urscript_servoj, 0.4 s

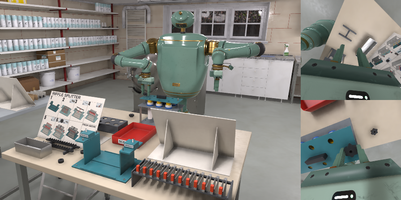R joints 68 46 -86 126 -145 108 53, 327 -165 209, 0 0 -100, -13 -99 0, 36. L joints 100 74 -104 126 121 -102 11, 342 324 299, 0 0 -100, 96 30 0, 40. Torso joints 504. Base. Camera 1939 570 663, -88 -38 -27, -40 92 1
servoj([1.1850, 0.7983, -1.4978, 2.2025, -2.5393, 1.8870, 0.9233]) # right
rq_move(171) # right
servoj([1.7524, 1.2884, -1.8100, 2.2060, 2.1055, -1.7766, 0.1947]) # left
rq_move(163) # left
set_torso([0.504])
set_base([0.000, 0.000, 0.0000])

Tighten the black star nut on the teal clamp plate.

servoj([1.1854, 0.7992, -1.4973, 2.2046, -2.5384, 1.8878, 0.9240]) # right
rq_move(122) # right
